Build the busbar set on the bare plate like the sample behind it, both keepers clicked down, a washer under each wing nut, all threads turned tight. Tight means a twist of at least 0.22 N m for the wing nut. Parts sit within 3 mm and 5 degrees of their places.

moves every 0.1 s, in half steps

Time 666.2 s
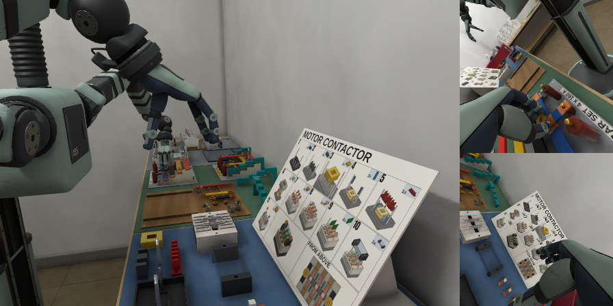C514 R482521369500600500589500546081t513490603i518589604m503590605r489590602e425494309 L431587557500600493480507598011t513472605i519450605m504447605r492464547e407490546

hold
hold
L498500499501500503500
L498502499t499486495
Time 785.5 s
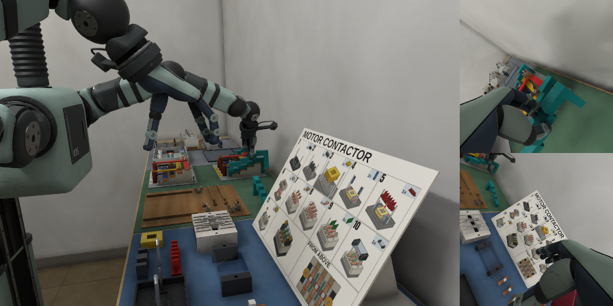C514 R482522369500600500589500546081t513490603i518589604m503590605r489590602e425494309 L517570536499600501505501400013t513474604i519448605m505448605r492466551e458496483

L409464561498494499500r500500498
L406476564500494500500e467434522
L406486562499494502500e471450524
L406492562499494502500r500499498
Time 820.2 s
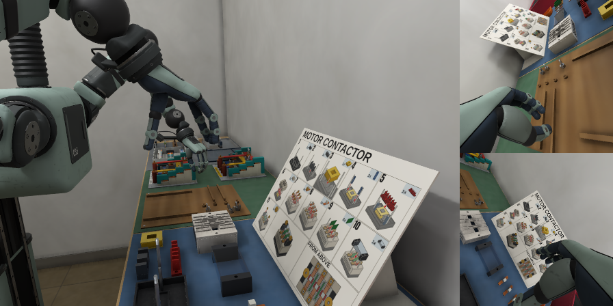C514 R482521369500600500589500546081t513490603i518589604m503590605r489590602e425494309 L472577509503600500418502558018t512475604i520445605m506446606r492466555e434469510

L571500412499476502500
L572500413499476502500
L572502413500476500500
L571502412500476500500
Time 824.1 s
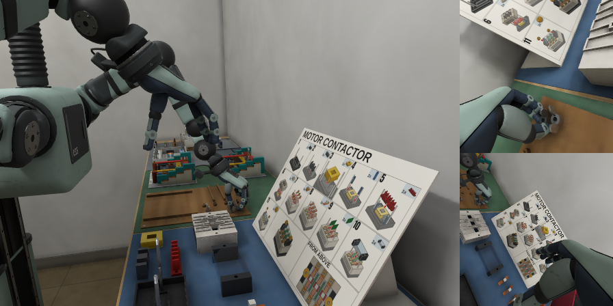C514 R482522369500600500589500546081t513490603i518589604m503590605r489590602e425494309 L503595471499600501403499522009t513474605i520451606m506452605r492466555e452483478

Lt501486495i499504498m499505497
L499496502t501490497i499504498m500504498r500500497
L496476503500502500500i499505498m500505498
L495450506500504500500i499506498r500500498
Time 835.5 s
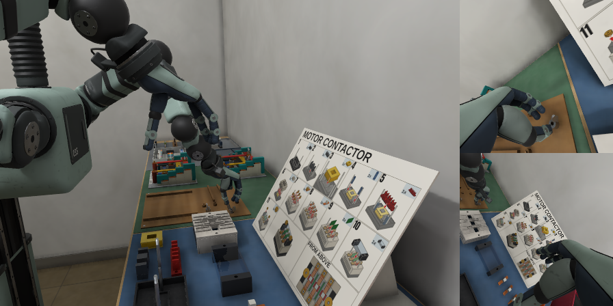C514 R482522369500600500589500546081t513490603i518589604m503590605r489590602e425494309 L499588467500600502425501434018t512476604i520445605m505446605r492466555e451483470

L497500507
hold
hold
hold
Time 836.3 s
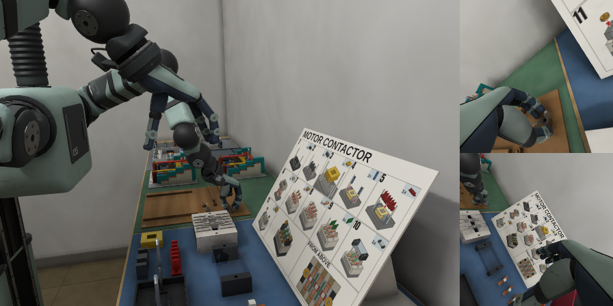C514 R482522369500600500589500546081t513490603i518589604m503590605r489590602e425493309 L499594467499600502425501434022t512478604i520443605m505444605r492466555e454489473

L496514503
hold
hold
hold
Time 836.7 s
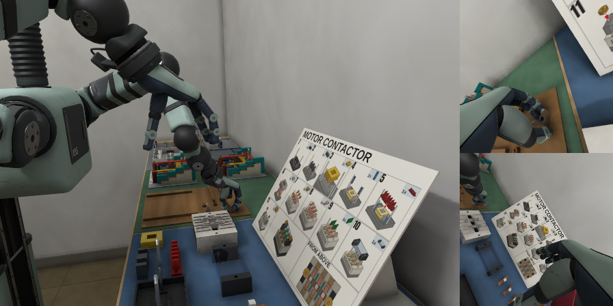C514 R482521369500600500589500546081t513490603i518589604m503590605r489590602e425494309 L498595467500600502425501434022t512478604i520443605m505444605r492466555e455491474

Lt500498500i500501500m500502500
Lt500494500i500505500m500505500
Lm500505500
Lt500495500i500505500m500505500
Lt500495500i500505500m500505500
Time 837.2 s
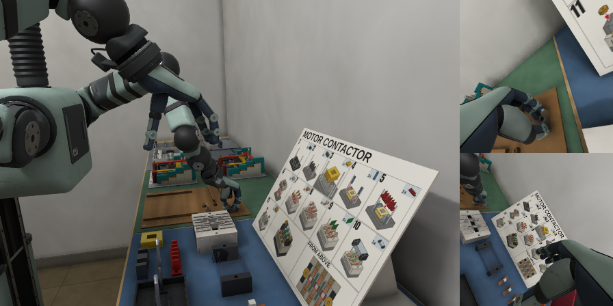C514 R482522369500600500589500546081t513490603i518589604m503590605r489590602e425494309 L498595467499600502425501434012t512473605i520448605m505449605r492466555e455491474

Lt500496500i500505500m500505500
Lt501500500i499500500m500506500
Lt501496499i499502499m500502499
Lt501490497i499504498m500503498r500500499
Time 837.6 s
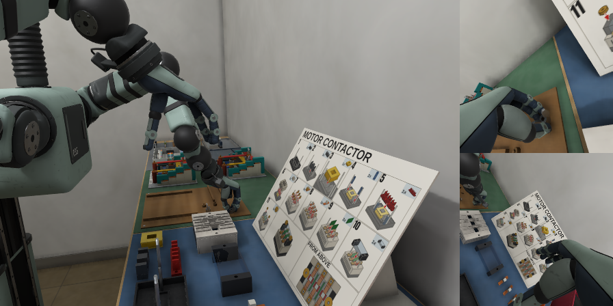C514 R482521369500600500589500546081t513490603i518589604m503590605r489590602e425494309 L498595467500600502425501434009t513473605i520449606m506453606r492466555e455491474

Lt501485495i499507498m499503497r500500497
L499496502t501489496i499506498
L499476502i499507498
L497452501t501490497r500500498
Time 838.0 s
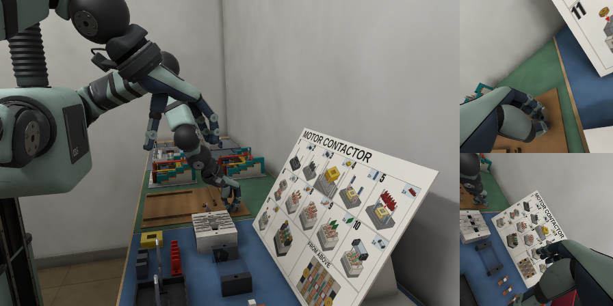C514 R482522369500600500589500546081t513490603i518589604m503590605r489590602e425494309 L499593467499600502425501434006t512470604i520449606m505453604r492466553e455489474

L497424501r500500498
L497404501
L497394501r500500498
L495394502
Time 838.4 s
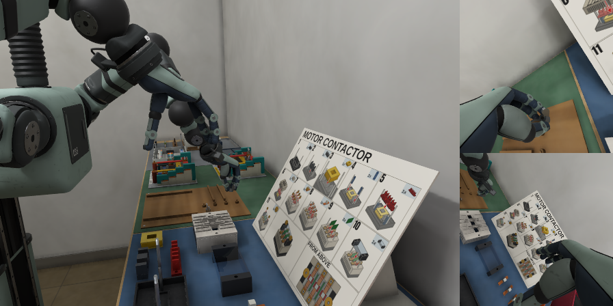C514 R482521369500600500589500546081t513490603i518589604m503590605r489590602e425494309 L499575467500600502425501434006t512470604i521450605m505453604r492466551e448476477

L490398511499498502500m500503499r500500498
L481408526499494502500
L466438553500488500500
L450472578500486500500r500499499
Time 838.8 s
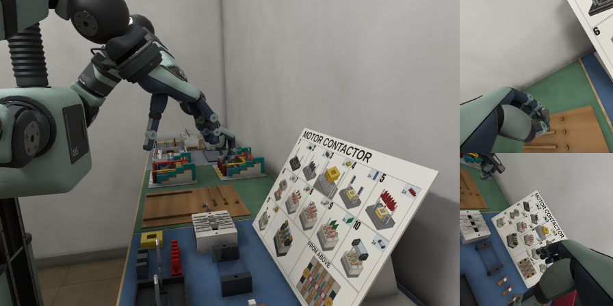C514 R482522369500600500589500546081t513490603i518589604m503590605r489590602e425493309 L495557473499600502428501430006t512470604i521450606m505453605r492466549e437464483

L444496591500484500500
L442506594497484501500
L441510592500484500500e476496570
L442512590500486500500i498508498r500499499e475500568
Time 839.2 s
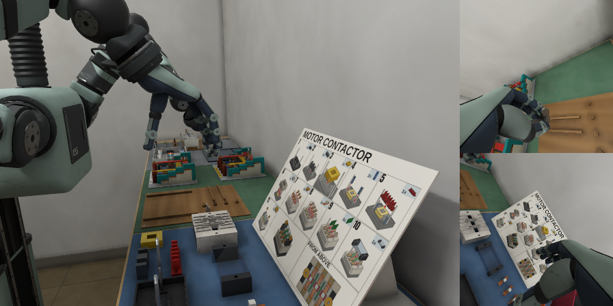C514 R482521369500600500589500546081t513490603i518589604m503590605r489590602e425494309 L483557492499600501437500423006t512470604i521450606m505453605r492465548e431461498

L442512590500486500500e470500563
L441512592500484500500i498508497e466502563
L439512591500484500500t502488496r499499499e462508566
L441512592500484500500i498509497m500504499
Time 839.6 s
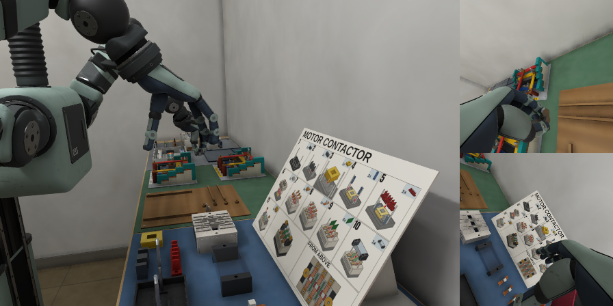C514 R482522369500600500589500546081t513490603i518589604m503590605r489590602e425494309 L471560511499600501445500416006t512470604i520450606m505453605r492464547e423461512

L442510590500484500500t502487496i498509497
L442510590500484500500t502486495m500504498
L442514590502484501500
L442518590502486501500
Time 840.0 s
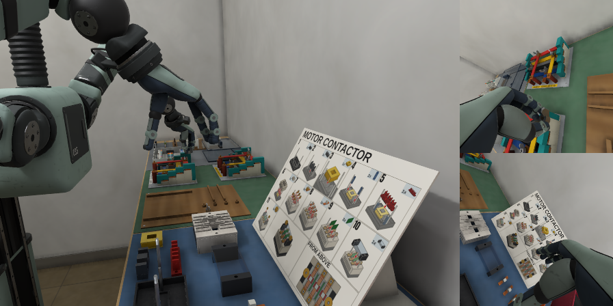C514 R482521369500600500589500546081t513490603i518589604m503590605r489590602e425494309 L459562530499600500456500410006t512470604i520450606m505453605r491464546e411464526

L446526585500486500500e442540566
L450536578500486500500e451546561
L459546563500488500500e474544545
L470548544502490501500e497536530
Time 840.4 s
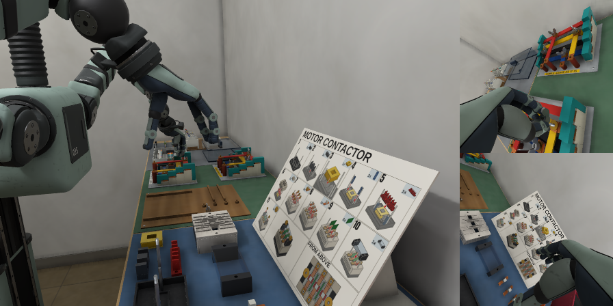C514 R482521369500600500589500546081t513490603i518589604m503590605r489590602e425494309 L449570546499600500464499407006t512469604i520450606m505453605r491464546e401473538

L483544523502492501500e513530519
L491534509
L496518503500498500500
hold
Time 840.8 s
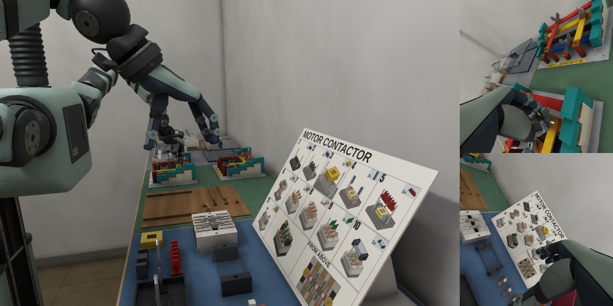C514 R482522369500600500589500546081t513490603i518589604m503590605r489590602e425494309 L447577549498600500468500405006t512469604i520450606m505453605r491464546e403478541

hold
hold
hold
hold
L499498497
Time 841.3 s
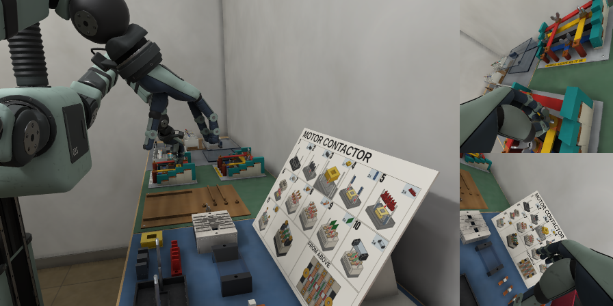C514 R482521369500600500589500546081t513490603i518589604m503590605r489590602e425494309 L447577549498600500468500405006t512469604i520450606m505453605r491464546e403478541

L499498497
L499498497
Li498510496m500503499
hold
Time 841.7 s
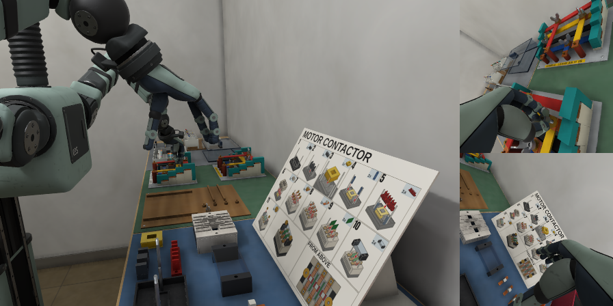C514 R482521369500600500589500546081t513490603i518589604m503590605r489590602e425494309 L447577549498600500468500405006t512469604i520450606m505453605r491464546e403478541

hold
L496502500504500491500
L493506501508500484500
hold
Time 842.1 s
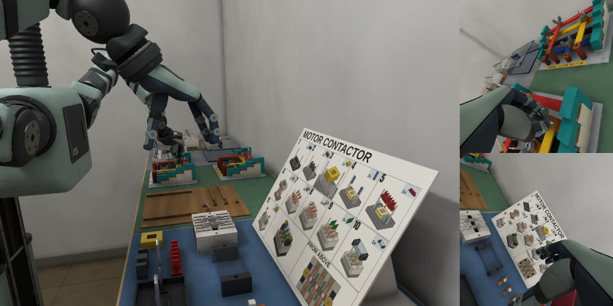C514 R482521369500600500589500546081t513490603i518589604m503590605r489590602e425494309 L447578549504600503468504405006t511469604i519450606m505453605r491464546e403479542

hold
L498500499501500498500
hold
hold
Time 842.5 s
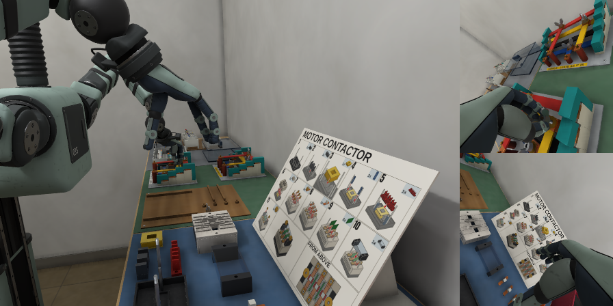C514 R482521369500600500589500546081t513490603i518589604m503590605r489590602e425494309 L447578549506600504468505406006t511469604i519450606m505453605r491464546e403479542

hold
hold
L497498501
L496500503
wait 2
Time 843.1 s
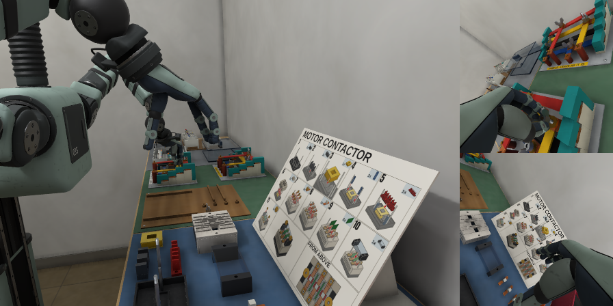C514 R482521369500600500589500546081t513490603i518589604m503590605r489590602e425494309 L447578549506600504468505406006t511469604i519450606m505453605r491464546e402479542

L498498499
hold
L498498499501500503500
L500498500502500505500
L501500498502500505500
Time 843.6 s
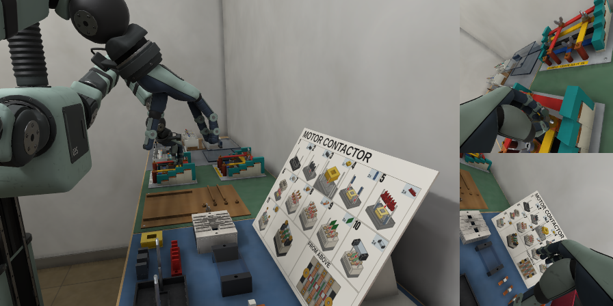C514 R482521369500600500589500546081t513490603i518589604m503590605r489590602e425494309 L447578549504600504468505406006t511469604i519450606m505453605r491464546e404479541

L499504497
L498508499
L497508501500500500500
L497508501
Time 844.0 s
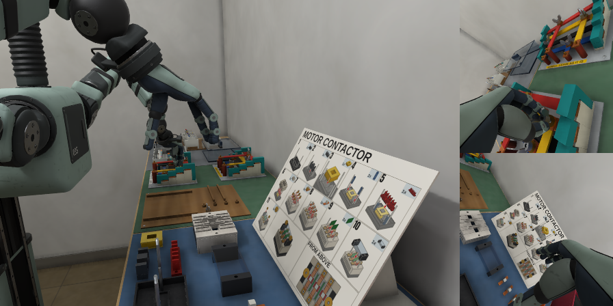C514 R482521369500600500589500546081t513490603i518589604m503590605r489590602e425494309 L447580549503600505468505406006t511469604i519450606m505453605r491464546e406479541

L498510499
L498508499
hold
L498498499
hold
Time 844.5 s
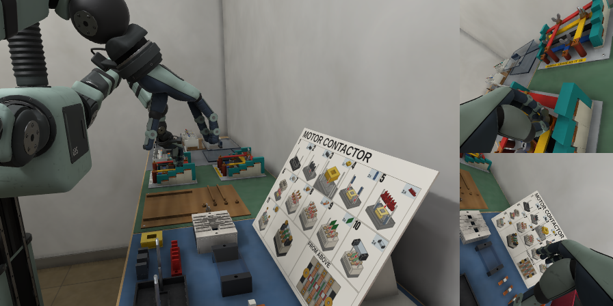C514 R482521369500600500589500546081t513490603i518589604m503590605r489590602e425494309 L447581549503600505468505406006t511469604i519450605m505453605r491464546e407480541

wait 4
Lt502492498i499507498m500502499
Lt500499500i500501500m500501500
Lt500501500i500499500m500499500
hold
Lt500501500i500499500m500499500
Li500499500m500498500
L497500501t500504500i499496500m500495500
Lt501505500i500496500m500492500r500501504
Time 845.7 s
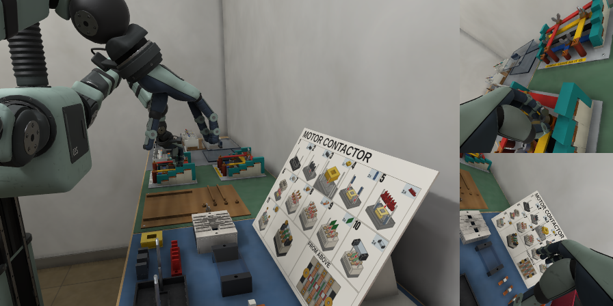C514 R482521369500600500589500546081t513490603i518589604m503590605r489590602e425494309 L447581549503600505467505406013t511473605i519446606m505449605r491464547e407480541

Lt501504500
Li501500500m500497500r500501504
L498490499r500501505
L500466496500504500500m500501500
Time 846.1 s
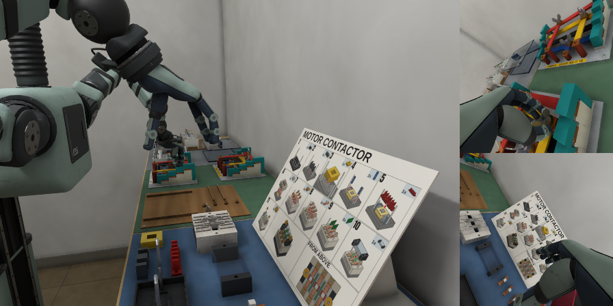C514 R482521369500600500589500546081t513490603i518589604m503590605r489590602e425494309 L447580549503600505467505406019t512476605i520445606m505444605r491465552e407480541

L506448483500510500500r501501504
L525442457501520503500
L546452431501526503500
L562472416501530503500
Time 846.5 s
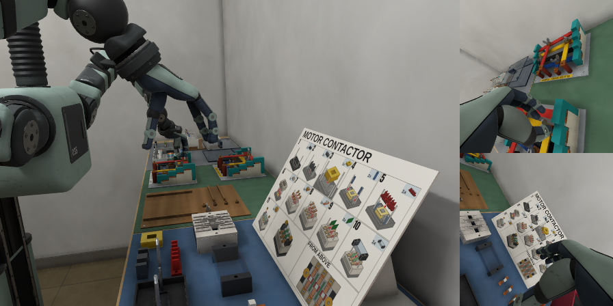C514 R482521369500600500589500546081t513490603i518589604m503590605r489590602e425494309 L454569539502600505453505412019t512476605i520445606m505445605r492466555e406471535

L565492405499530502500
L561502399499530502500e578488442
L553504392499530502500
L546504389497530501500
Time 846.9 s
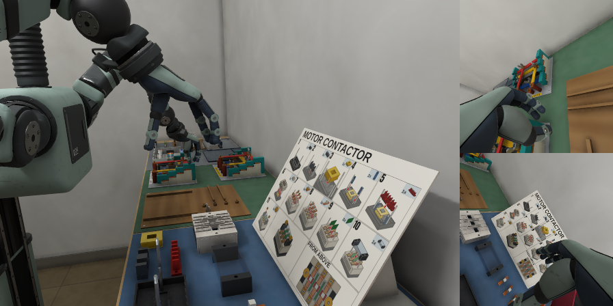C514 R482522369500600500589500546081t513490603i518589604m503590605r489590602e425494309 L467569517501600505435504424019t512476605i520445606m505445605r492466555e423468522

L536504387497532501500
L527504387497532501500
L522506389499530502500
L519512394499530502500e543508432
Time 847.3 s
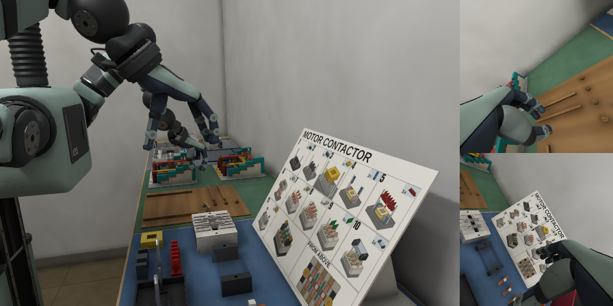C514 R482521369500600500589500546081t513490603i518589604m503590605r489590602e425494309 L473571493501600504419503441019t512476605i520445606m505445605r492466555e434466505

L521520399499530502500e544518441
L529530405497530501500
L530540417497528501500
L525552439497526501500
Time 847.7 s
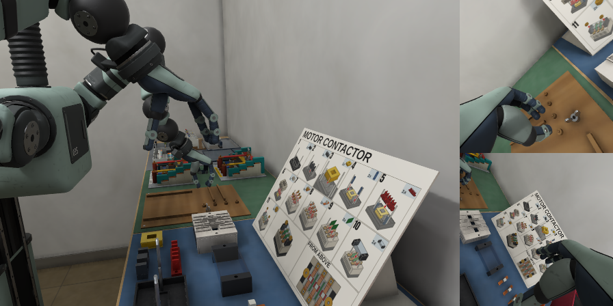C514 R482522369500600500589500546081t513490603i518589604m503590605r489590602e425494309 L479578473500600502409501460019t512476605i520445606m505445605r492466555e443471492

L516556461499520502500
L509548482500512500500
L503534495498508499500
hold
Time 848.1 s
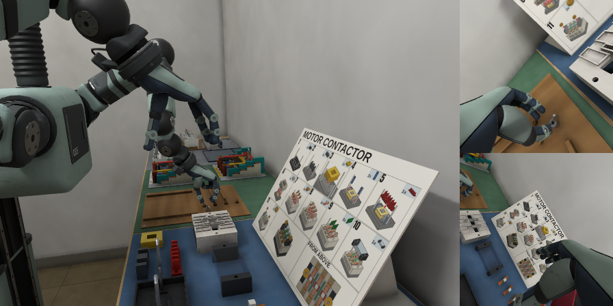C514 R482522369500600500589500546081t513490603i518589604m503590605r489590602e425493309 L481588469499600502405500468019t512476605i520445606m505445605r492466555e450480489

L496502503
hold
hold
L499516502501502498500t501502500i500499500m500498500
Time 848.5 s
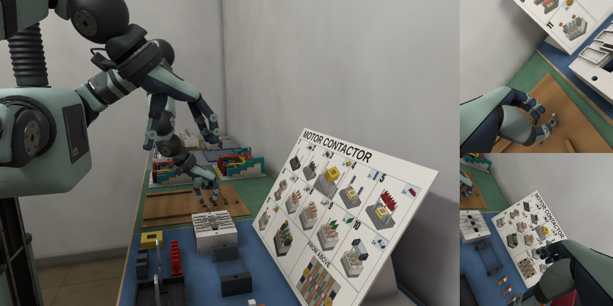C514 R482521369500600500589500546081t513490603i518589604m503590605r489590602e425494309 L481588469500600502405500468019t512476605i520445606m505445605r492466555e450480489

L499532502
L499534502500502500500
L497526501t500501500
L497514501
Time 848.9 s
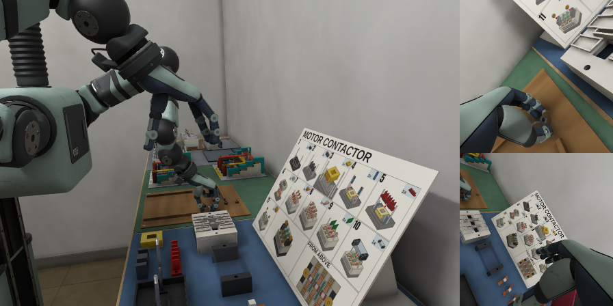C514 R482522369500600500589500546081t513490603i518589604m503590605r489590602e425494309 L481595469499600502405500469022t513478605i520444606m505443605r492466555e453486488

hold
hold
hold
Lt500498500i500504500m500502500
Lt500495500i500507500m500505500
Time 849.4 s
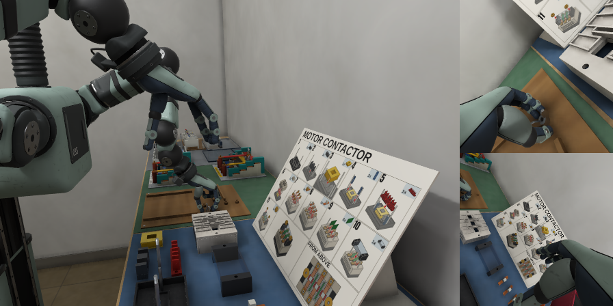C514 R482521369500600500589500546081t513490603i518589604m503590605r489590602e425494309 L481595469500600502405500469021t513478605i520444606m505443605r492466555e453486488

hold
Lt500495500i500507499m500505500
Lt500495500i500507499m500505500
Lt500500499i500503500m500505500
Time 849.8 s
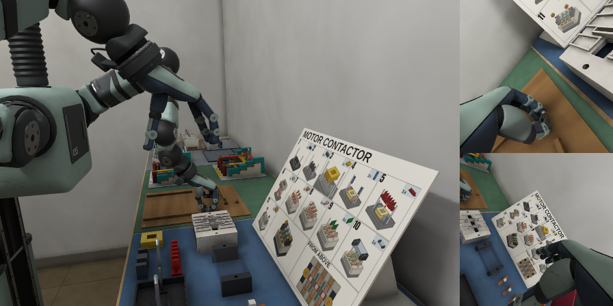C514 R482522369500600500589500546081t513490603i518589604m503590605r489590602e425494309 L481595469500600502405500469010t513473605i520452606m505449605r492466555e453486488

Li499501500m500505500
Lt500495499i499502499m500501499
Lt501489497i499505498m500502498r500500499
Lt501486497i499506498m500502498r500500497
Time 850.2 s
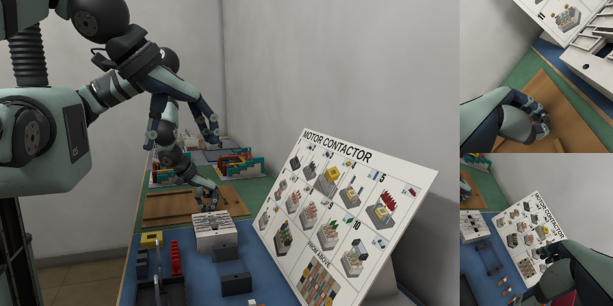C514 R482522369500600500589500546081t513490603i518589604m503590605r489590602e425494309 L481595469500600502405500469008t512473604i520453605m505451605r492466555e453486488

L496496503m500504498
L496476505t501490497
L495452511500502500500m500505498r500500498
L490436531t501490497r500500498e462448553
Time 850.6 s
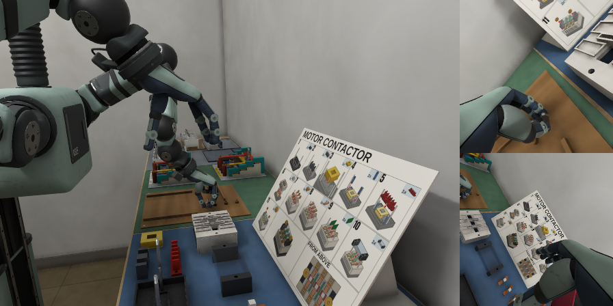C514 R482522369500600500589500546081t513490603i518589604m503590605r489590602e425494309 L481590470500600502405500470007t512471604i520453606m505450605r492466552e451482489

L481430555500502500500
L474438578498502499500t502489497i498507498r500500498
L471452593498504499500r500500498
L472468602
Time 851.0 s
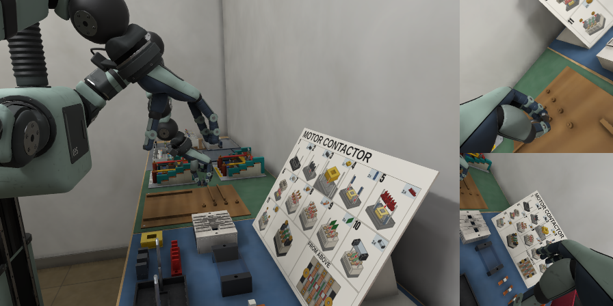C514 R482521369500600500589500546081t513490603i518589604m503590605r489590602e425494309 L476577485500600501404501472007t512471604i520453606m505451605r492466550e437472510

L474480605500502500500i499507497r500499498
L471486603500502500500t502488496m500506498e391530628
L465490605500504500500t502486495i498508496m499506497
L461492605i498507497m499507497r499499499
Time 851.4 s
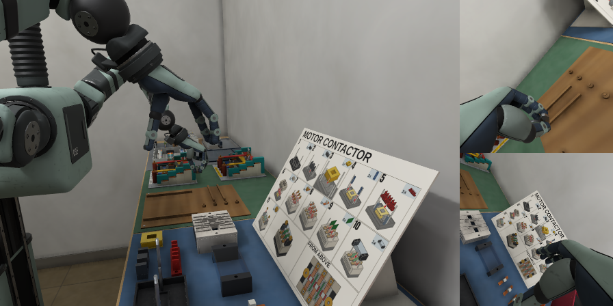C514 R482522369500600500589500546081t513490603i518589604m503590605r489590602e425494309 L471574507500600501404500473006t512471604i521454605m505451605r492465548e413477537

L464494600500502500500
L474496569500502500500
L485498541
L491498529502502501500
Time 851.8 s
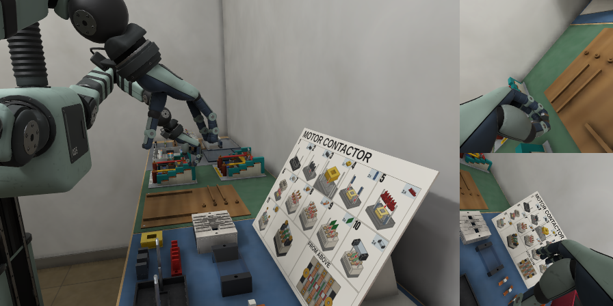C514 R482521369500600500589500546081t513490603i518589604m503590605r489590602e425494309 L465573523500600500403500475006t512471604i520454605m504451605r491464547e392489549

L493498523502502501500e462560524
L492498523500502500500e459624536
L487498527e461650530
L485498533
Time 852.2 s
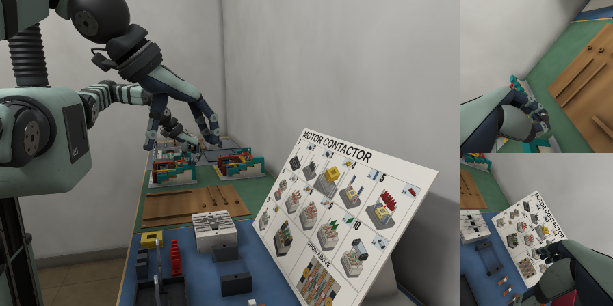C514 R482521369500600500589500546081t513490603i518589604m503590605r489590602e425494309 L464572528500600501403500476006t512471604i520454605m504451605r491464547e383511555

L482498547
L478496565499502502500e468614487
L471496584e459578483
L467494597500502500500e457540484
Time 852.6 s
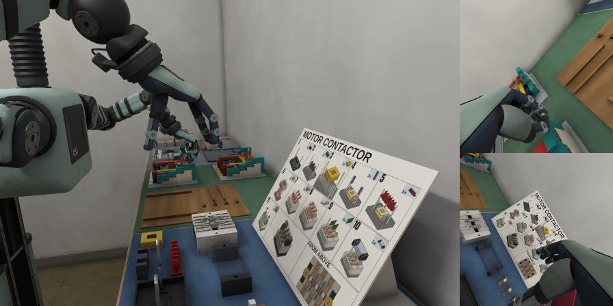C514 R482522369500600500589500546081t513490603i518589604m503590605r489590602e425494309 L460572542500600500403500477006t512471604i520454605m504451605r491464547e376535552

L465494601e457512488
L465494601502502501500e463494494
L471494595503502499500e470482497
L475500581503502499500e479480499
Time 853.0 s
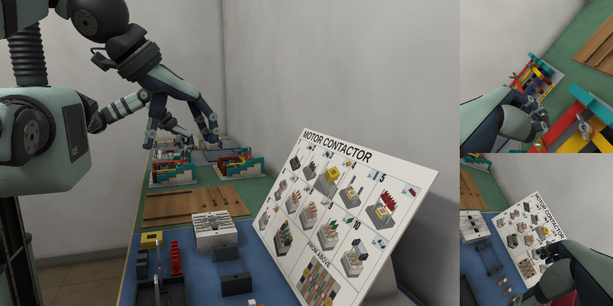C514 R482521369500600500589500546081t513490603i518589604m503590605r489590602e425493309 L453571563500600500402500478006t512471604i520454605m504451605r491464547e368535551

L482508562e487482500
L487516541e491488500
L492518523e494496499
Le494496499
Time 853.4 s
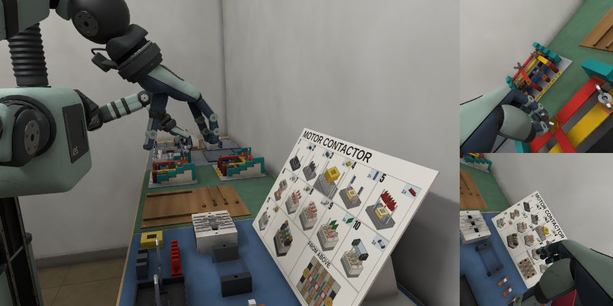C514 R482521369500600500589500546081t513490603i518589604m503590605r489590602e425494309 L450574573499600500402499479006t512471604i520454605m504451605r491464547e365533550

hold
L499498497
hold
L499500497501502498500
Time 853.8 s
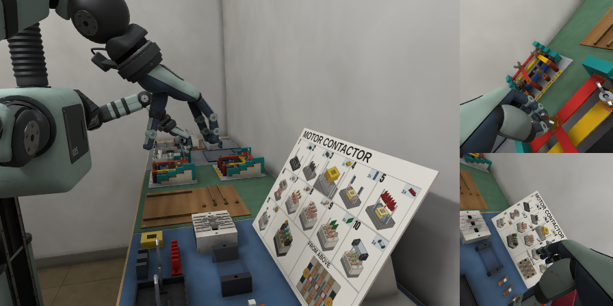C514 R482521369500600500589500546081t513490603i518589604m503590605r489590602e425494309 L451574573500600500402500479006t512471604i520454605m504451605r491464547e365532550

L498500495502502496500
L498502495503500495500
hold
L499498497
